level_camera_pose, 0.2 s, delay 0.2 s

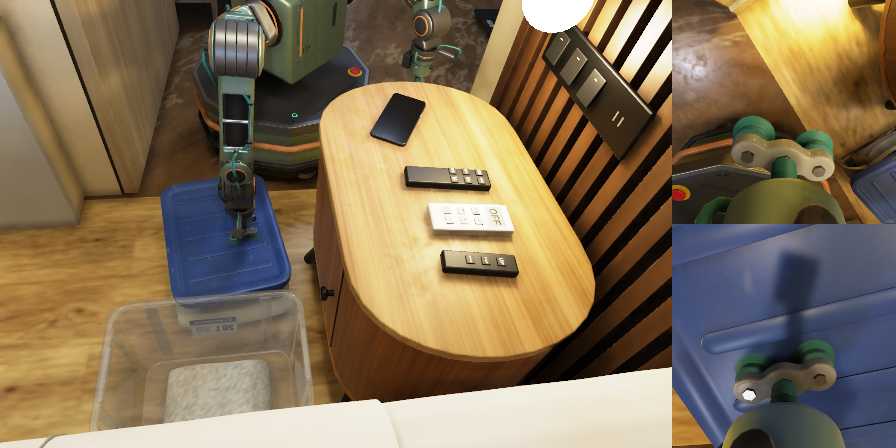R -156 997 770, 0 100 0, -95 0 -31, 0. L 270 723 1074, 0 100 0, -60 0 -80, 40. Camera 1126, 7 77 64, 100 -9 0
R461749443500600500405500469000 L567681518500600500440500420040

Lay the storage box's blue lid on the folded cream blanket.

R461751442499600500405499469000
